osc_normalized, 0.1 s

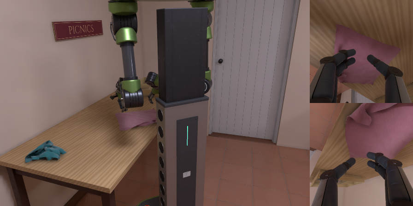R 413 -55 148, 47 6 -88, -7 100 3, 26, tips 0 -22 145, 12 21 147, -12 21 147. L 409 192 130, 16 -4 -99, 98 16 15, 26, tips 0 22 145, 12 -21 146, -12 -21 146. Base. Camera -1118 542 726, 88 -34 -34, -38 -93 -3

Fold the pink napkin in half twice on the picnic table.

[0.025, 0.005, 0.006, -0.088, 0.032, 0.159, 0.58, 0.000, 0.000, 0.000, 0.000, 0.000, 0.000, 0.000, 0.000, 0.000, 0.033, -0.011, 0.014, 0.001, 0.007, -0.008, 0.58, 0.000, 0.000, 0.000, 0.000, 0.000, 0.000, 0.000, 0.000, 0.000, 0.000, 0.000, 0.000]
